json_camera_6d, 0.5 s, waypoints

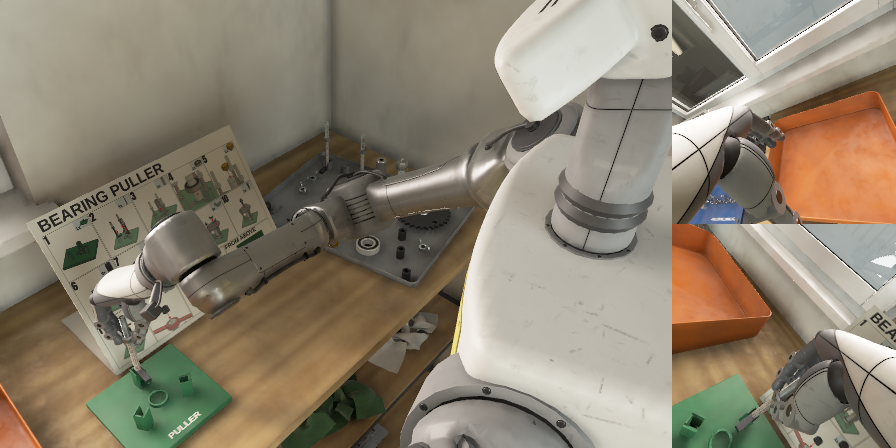R -323 173 916, -5 77 63, -96 -21 17, 10, tips 16 37 134, 26 65 135, 6 62 135, -11 47 60. L -448 243 512, 0 78 63, 95 20 -25, 104, tips 9 10 133, 25 -112 135, 6 -113 135, -11 -113 131. Base. Camera 854, 0 -78 -63
{"right": {"position": [-0.323, 0.173, 0.916], "rotation": [-0.265, 0.602, -0.753, -0.963, -0.205, 0.174], "gripper": 0.010, "thumb": [0.016, 0.037, 0.134], "index": [0.026, 0.065, 0.135], "middle": [0.006, 0.062, 0.135], "ring": [-0.011, 0.047, 0.060]}, "left": {"position": [-0.448, 0.243, 0.512], "rotation": [0.320, -0.595, 0.738, 0.947, 0.200, -0.249], "gripper": 0.104, "thumb": [0.009, 0.010, 0.133], "index": [0.025, -0.112, 0.135], "middle": [0.006, -0.113, 0.135], "ring": [-0.011, -0.113, 0.131]}, "base": [0.000, 0.000, 0.000]}

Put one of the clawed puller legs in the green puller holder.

{"right": {"position": [-0.325, 0.181, 0.924], "rotation": [-0.264, 0.601, -0.754, -0.963, -0.205, 0.174], "gripper": 0.000, "thumb": [0.014, 0.056, 0.127], "index": [0.023, 0.052, 0.131], "middle": [0.006, 0.054, 0.131], "ring": [-0.011, 0.046, 0.060]}, "left": {"position": [-0.448, 0.242, 0.513], "rotation": [0.320, -0.594, 0.738, 0.947, 0.200, -0.249], "gripper": 0.104, "thumb": [0.009, 0.010, 0.133], "index": [0.025, -0.112, 0.135], "middle": [0.006, -0.113, 0.135], "ring": [-0.011, -0.113, 0.131]}, "base": [0.000, 0.000, 0.000]}
